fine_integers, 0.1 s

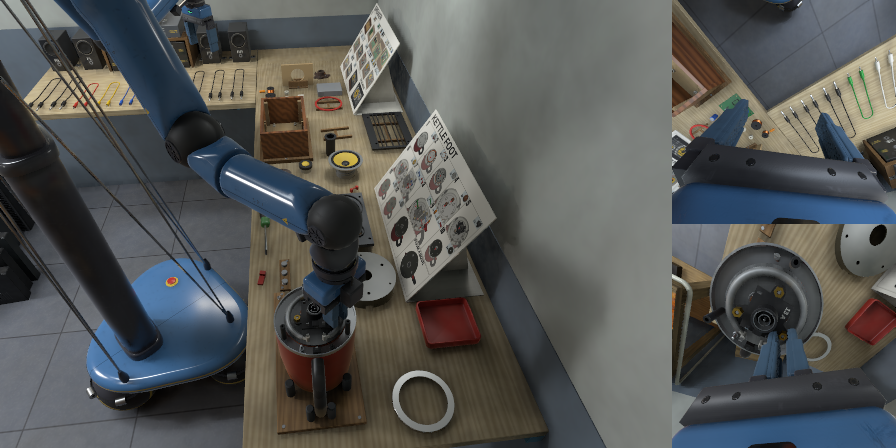R 122 -741 216, 0 0 -100, 100 4 0, 13. L 520 309 270, 0 0 -100, -16 99 0, 94. Base. Camera -160 -1034 841, 49 51 -70, 72 -70 0
12220,-74126,21606,21772,22638,-75,1319,52045,30881,27029,2509,-31309,4,9400,0,0,0

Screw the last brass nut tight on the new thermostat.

12373,-73991,21877,19393,24703,-74,2419,52035,30888,27025,2508,-31307,8,9400,15,0,-1
